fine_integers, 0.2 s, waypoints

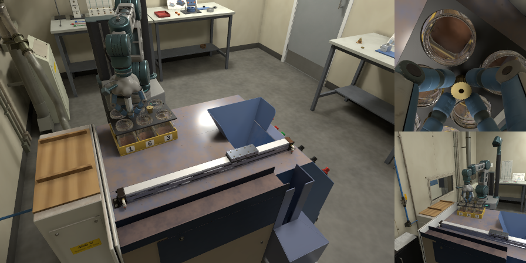R 445 -35 138, 0 0 -100, -99 14 0, 25, tips 0 -22 156, 23 0 156, 0 22 156, -22 0 156. Base. Camera 1316 -132 696, -72 32 -62, 40 92 1
44517,-3486,13752,20575,-23693,-38,2500,0,-2190,15586,2286,0,15636,0,2210,15633,-2196,0,15628,0,0,0

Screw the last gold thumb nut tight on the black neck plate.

44491,-3568,13726,25533,-18233,-24,2820,0,-2348,15591,2341,0,15547,0,2379,15558,-2332,0,15627,-12,1,-2
